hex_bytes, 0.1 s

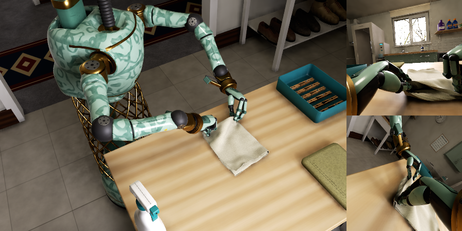R 73 830 677, 13 99 8, 85 -15 51, 0, tips 11 37 105, 16 42 105, 5 37 54. L 170 819 734, -18 60 -78, -77 41 49, 0, tips 13 -34 105, 21 -45 106, 4 -43 105. Camera 1626, -4 73 68, 100 6 0

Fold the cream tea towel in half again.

800800800800800800FFF8008008008008008008008008007FD7F78028207DF85CDD37FE8788067FC76A80B81077C804
